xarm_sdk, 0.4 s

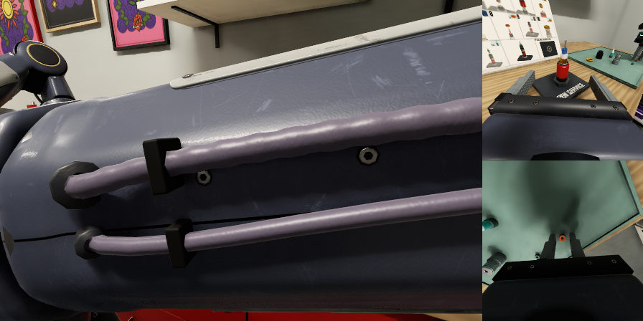R 445 -577 27, 0 0 -100, -60 -80 0, 27. L 502 -61 64, 73 -68 -9, -68 -73 0, 110. Base. Camera 16 -403 288, 87 40 -29, 41 -91 -3
right.set_servo_cartesian([444.7, -577.3, 27.4, -179.8, 0.1, -37.1])
right.set_gripper_position(208)
left.set_servo_cartesian([502.3, -61.3, 63.9, -177.9, -84.6, -45.2])
left.set_gripper_position(849)
base.move(0.0, 0.0, 0.0)

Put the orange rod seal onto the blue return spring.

right.set_servo_cartesian([444.7, -577.2, 27.4, -179.8, 0.1, -37.0])
right.set_gripper_position(162)
left.set_servo_cartesian([502.2, -61.4, 63.9, -177.9, -84.7, -45.2])
base.move(0.0, 0.2, 0.0)
